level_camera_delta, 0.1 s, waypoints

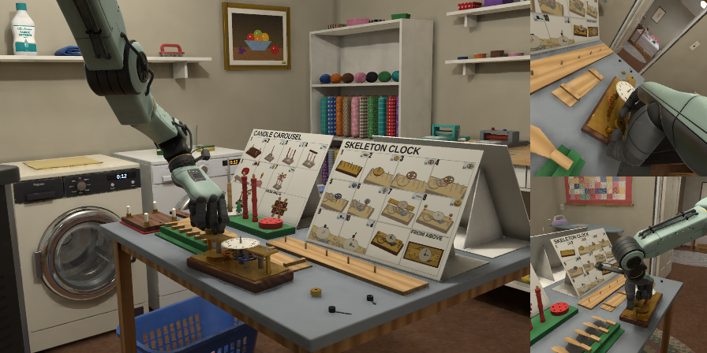R -144 342 1257, -1 100 0, 65 1 -76, 15, tips 22 33 128, 23 81 131, 8 53 86, -13 49 77. Base. Camera 415, 0 16 99, 100 3 0

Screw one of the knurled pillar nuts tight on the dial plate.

R501499496500450500499t500500500i500499500m500500504r500500502 B501500500
